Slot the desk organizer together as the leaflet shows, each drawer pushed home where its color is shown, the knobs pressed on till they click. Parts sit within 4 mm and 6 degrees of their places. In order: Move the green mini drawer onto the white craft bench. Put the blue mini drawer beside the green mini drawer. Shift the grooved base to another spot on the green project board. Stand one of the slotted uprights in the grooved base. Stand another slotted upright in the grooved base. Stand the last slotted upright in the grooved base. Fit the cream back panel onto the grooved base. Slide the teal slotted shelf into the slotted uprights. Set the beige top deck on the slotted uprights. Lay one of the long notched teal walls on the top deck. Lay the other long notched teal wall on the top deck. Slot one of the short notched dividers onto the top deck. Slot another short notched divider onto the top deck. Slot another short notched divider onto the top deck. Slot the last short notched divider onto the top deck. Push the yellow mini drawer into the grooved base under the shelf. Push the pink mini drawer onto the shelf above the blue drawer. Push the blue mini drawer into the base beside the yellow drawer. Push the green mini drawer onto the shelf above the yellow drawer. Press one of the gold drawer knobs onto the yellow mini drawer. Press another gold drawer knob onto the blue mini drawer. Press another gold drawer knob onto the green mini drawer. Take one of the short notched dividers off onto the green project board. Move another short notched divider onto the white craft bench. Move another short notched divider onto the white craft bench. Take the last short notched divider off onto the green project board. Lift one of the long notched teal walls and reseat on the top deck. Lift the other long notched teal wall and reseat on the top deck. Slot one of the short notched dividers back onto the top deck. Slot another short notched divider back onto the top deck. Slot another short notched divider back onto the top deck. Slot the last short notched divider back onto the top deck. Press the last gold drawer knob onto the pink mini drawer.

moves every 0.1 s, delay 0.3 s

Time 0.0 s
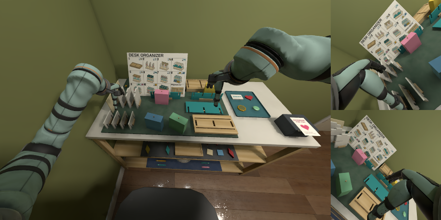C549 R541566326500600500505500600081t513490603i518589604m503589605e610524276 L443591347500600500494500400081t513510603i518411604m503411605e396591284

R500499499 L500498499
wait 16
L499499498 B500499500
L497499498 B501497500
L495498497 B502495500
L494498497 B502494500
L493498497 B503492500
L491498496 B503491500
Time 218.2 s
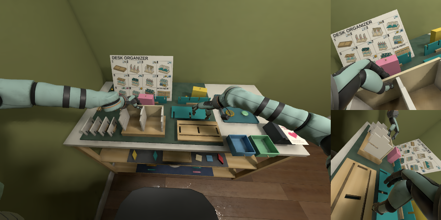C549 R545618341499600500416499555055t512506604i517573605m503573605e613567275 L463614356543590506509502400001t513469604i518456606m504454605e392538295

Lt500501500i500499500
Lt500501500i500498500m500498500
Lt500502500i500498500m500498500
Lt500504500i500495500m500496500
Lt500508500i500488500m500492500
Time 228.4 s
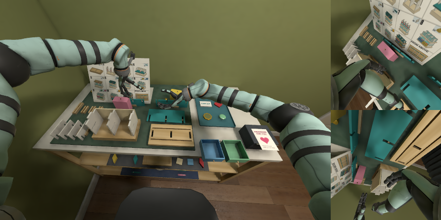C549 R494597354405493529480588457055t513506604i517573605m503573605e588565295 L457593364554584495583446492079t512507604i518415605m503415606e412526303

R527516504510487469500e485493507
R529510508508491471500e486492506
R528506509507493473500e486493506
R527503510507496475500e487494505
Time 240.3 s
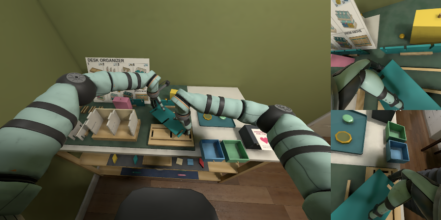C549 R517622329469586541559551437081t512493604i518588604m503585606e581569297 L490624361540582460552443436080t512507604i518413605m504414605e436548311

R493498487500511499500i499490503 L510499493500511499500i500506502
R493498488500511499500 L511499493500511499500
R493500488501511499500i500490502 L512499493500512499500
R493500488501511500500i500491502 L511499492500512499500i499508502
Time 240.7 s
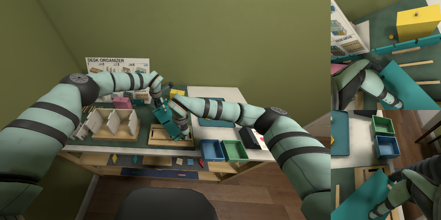C549 R515622323478586547548551429081t512493604i518589604m503585606e579572297 L494624359535582455540443428080t512507604i518414605m504414605e438549311

R493500488501512500500 L510500492500511499500
R493499489501511499500 L511500492500511499500
R493500489501511499500 L511500491500511499500
R493500490501511499500 L510500491500511499500
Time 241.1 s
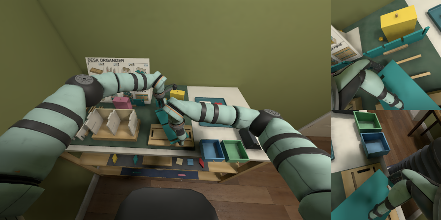C549 R512623317487586550536551422079t512493604i518584606m503585606e577574297 L498624357527582450526443422080t512507604i518413605m504414605e441550311

R493501490501511499500i500494501 L510500491500511499500
R493501490501511499500 L510501491500511499500
R493502490501511500500i500496501 L511501490501511499500
R493502492501511500500 L511501489501511499500
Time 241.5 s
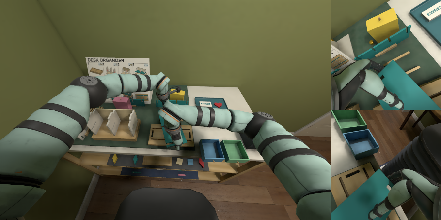C549 R510623313496586552525551418079t512493604i518584606m503585606e573577297 L502625355520582446514443419079t512507604i517415605m504414605e444551311

R493502493501510499500i500497501 L509501490500510499500i500505501
R495501494500509499500i500496501 L507500492500508499500
R497500496500506500500i500496501 L506500493500506499500i500504501
R498500498501504500500 L503500494
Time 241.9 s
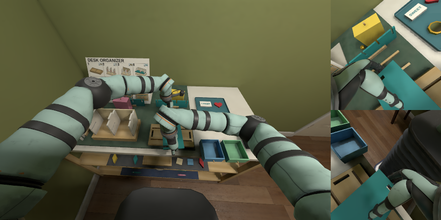C549 R507624309505585552511552415079t512493604i518584606m503585606e570581296 L506626352512582445499444417079t512507604i517416606m504414605e447551311

R499500499 L501499496500501500500i500503501
Ri500497501
Li501504501
hold
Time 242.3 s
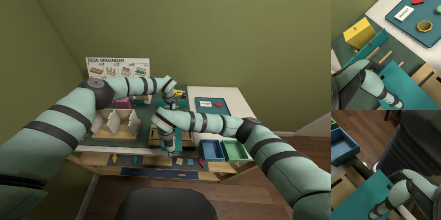C549 R505625307512585552501552414079t512493604i518585605m503585606e567583296 L509626349507582444489445418079t512507604i517415606m504414605e448552310

hold
R500500500 L500501498500500501500
R501503500501499501500 L500503498i499503501
R502506501501499502500 L499505498501499502500
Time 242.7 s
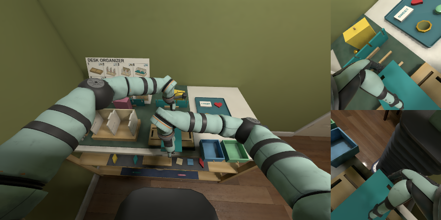C549 R505625307512585552501552415080t512493604i518586605m503585606e567583296 L509626349506582444489445417079t512507604i518415606m504414605e448552311

R503509501502499503500 L499507499501498503500
R503510501502499503500i500495501 L501508499501499503500
R503510501502499503500 L500508498501499503500i500504501
R502508501 L499507498501499502500i500504500
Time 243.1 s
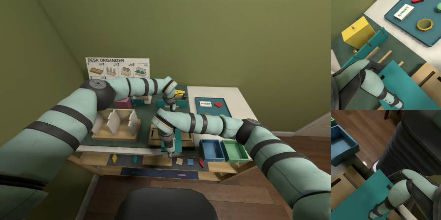C549 R505627307511585552501552415080t512493604i518586605m503585606e568584295 L509628349505583444490445417080t512507604i518414605m504414605e449553310

R501506500 L499506498501499501500i500504500
R500505501 L499504497i500503500
R500503501 L499503497i500502499
R500501500 L499503497
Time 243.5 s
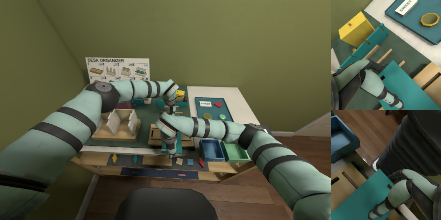C549 R506631307507584554500554416080t512493604i518586605m503585606e571588293 L509632350503584446493446416079t512507604i518415606m504415605e452555310

R500501500 L499501498i500501499
hold
hold
Ri501498501 L500499498
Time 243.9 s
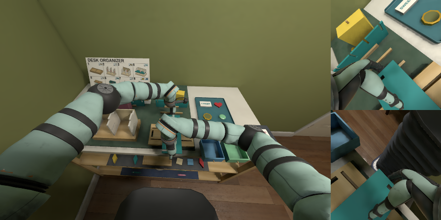C549 R506633307507584554500554416079t512493604i518585605m503585606e571589292 L509634350503584446494446416079t512507604i518416605m504415605e452556310

R500498499500500501500i501499501 L500498499500501501500i500501501
R501498498e503498501 L500497500
R502497497500500502500i500498500e505496502 L501496502500501502500i500501501
R502495496500501502500i500499500e506496501 L501495503500501503500
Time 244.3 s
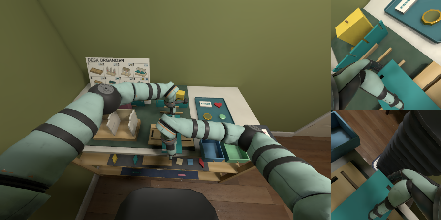C549 R506634307507584554500554416079t512493604i518584606m503585606e571589292 L509634350503584446494446416079t512507604i518415604m504415605e452556310

R501492495500501502500i499501500e506495501 L500493504500501503500
R501491494500501502500i499504499e506494501 L500490504500501502500
R502489495500500502500e507493502 L499488503500500502500
R503487496500498501500i500504499e507490504 L498486502500498501500i500499500
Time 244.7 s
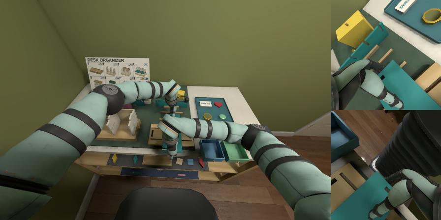C549 R507632306505584554497554416077t512493604i518580607m503585606e573587292 L510632351499584446494446416079t512507604i518415605m504415605e456556309

R505487497500495501500e508485506 L495486501500495500500i500499500
R507487499500491500500e510481506 L491486500500492500500
R510488500500488500500e511482504 L488487499500488500500
R512489501500486500500 L486489497500486500500
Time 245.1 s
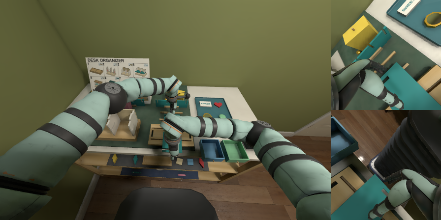C549 R508628305501584555498555416079t512493604i518585606m503585606e575584293 L509628353498584445497445416080t512507604i518414605m504415605e458554308

R513490501500485500500 L485491496500485500500
R513492501500485499500 L485491496500484500500
R513494502500485499500 L485492496500484500500
R513495504500485500500 L486494495500485500500
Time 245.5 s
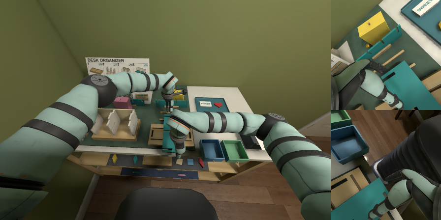C549 R513623305490584554513555417080t512493604i518586605m503585606e581576295 L504623353508584446512446417080t512507604i518414605m504415605e451549310

R512497505500484500500 L487497494500485500500
R512498506500484500500 L487498493499485501500
R512498507500485500500 L487498492499485501500
R512498507500485499500 L488498491500485500500
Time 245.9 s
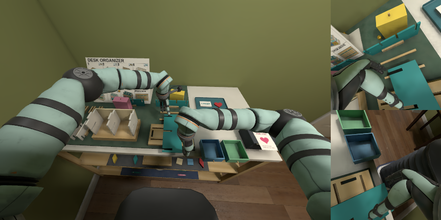C549 R517621306480584551530555422080t512493604i518586605m503585606e587571294 L499621352519584450530446421080t512507604i518414605m504415605e443545311

R512498508500485499500 L488498490500485500500
R511498508500485500500 L488498490500485500500
R510499509500485500500 L490499490500485500500
R509499509500485500500 L491499489499485500500
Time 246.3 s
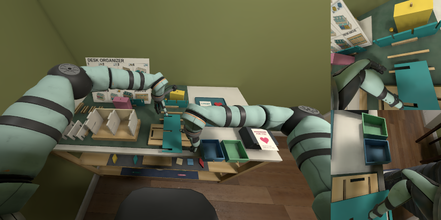C549 R523621309467584543550554433080t512493604i518586605m503585606e593566293 L494621349532584456549446432080t512507604i518414605m504415605e436542311

R509499510500485500500 L491498489499484500500
R509498511501485500500 L491498488500484500500
R508498511501484500500 L492499488500485500500
R507498511500485500500 L492499487500485500500
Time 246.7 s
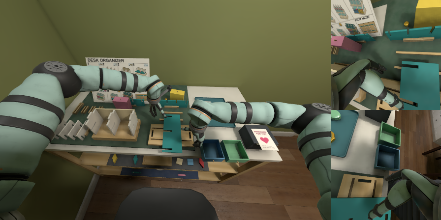C549 R527621314458584534564554446080t512493604i518586605m503585606e597561291 L490621345541584465564446446080t512507604i518414605m504415605e430540310

R506498511500485500500 L493499486499485500500
R505499512501485500500 L494499486499485500500
R504499512500485499500 L495500486500485500500
R504499512500485499500 L495499486500485500500
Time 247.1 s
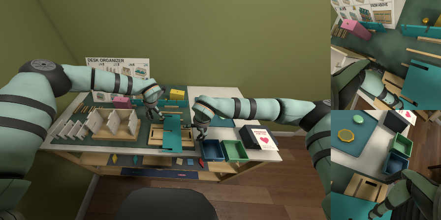C549 R531621319451584523575555463080t512493604i518586605m503585606e599558290 L486621340549584476575446462080t512507604i518414605m504415605e425539310

R502499513501485500500 L496499485499485500500
R501499512501486500500 L497498486500486501500
R501498507500491500500 L499498491500491501500
hold
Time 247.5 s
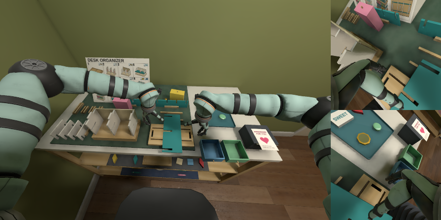C549 R533621324447584511582554482080t512493604i518586605m503585606e599554291 L484621335553584488582445481080t512507604i518414605m504415605e421538309

hold
hold
R500499505500494500500 L499498493500494500500
R500499511500487500500 L499498487500487500500
R499498513501484500500 L499498485500485500500
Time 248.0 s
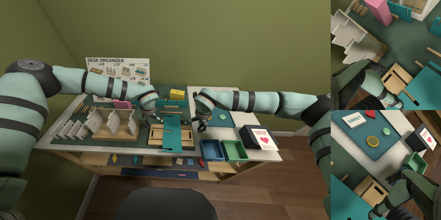C549 R533621327446584505583554491080t512493604i518586605m503585606e598553291 L484621332553584493584446490080t512507604i518414605m504415605e420538308

R498498513501484500500 L500498485500485500500
R497498513500485500500 L501499484500484500500
R496499513500485500500 L502499484500484500500
R496499513501485500500 L503499485500485499500
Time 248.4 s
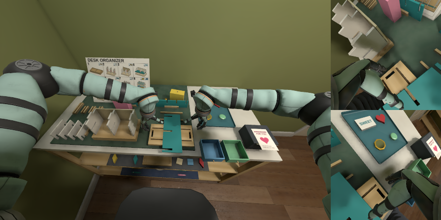C549 R533621331446584497584555504080t512493604i518586605m503585606e597552292 L484621328554584502584446503080t512507604i518414605m504415605e418538308

R495498512501485500500 L504499486500485500500
R494498512500485500500 L504499486500485500500
R493498512500485500500 L505499486500485500500
R493498511501485500500 L506498487499485500500
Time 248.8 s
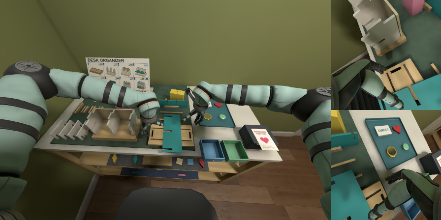C549 R532621336448584484580555524080t512493604i518586605m503585606e593551295 L484621322552584515581446523080t512507604i518414605m504415605e418539308

R492498510501485500500 L507498488499485500500
R491498510501485500500 L507499487500485500500
R490498510500484500500 L508499487500485500500
R489498509500484500500 L508499488500485500500
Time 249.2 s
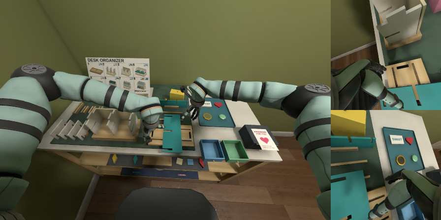C549 R529621342453584472573555542080t512493604i518586605m503585606e588550297 L487621317547584527573446542080t512507604i518414605m504415605e420541309

R489499509501485500500 L508499489500484500500
R489499509501485500500 L510499489500485500500
R488498508500485500500 L510499490500485500500
R487498506500485500500 L510498491500485499500
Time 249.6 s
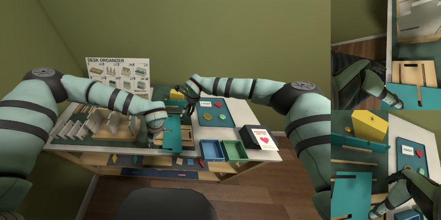C549 R525621346461584461560555558080t512493604i518586605m503585606e581550300 L490621312539584537561446558080t512507604i518414605m504415605e423544309

R487499505501485500500 L511498492500485499500
R487500505501485501500 L512500492500485500500
R487500505501485501500 L512501493500484500500
R487501504501485500500 L513502494500484500500
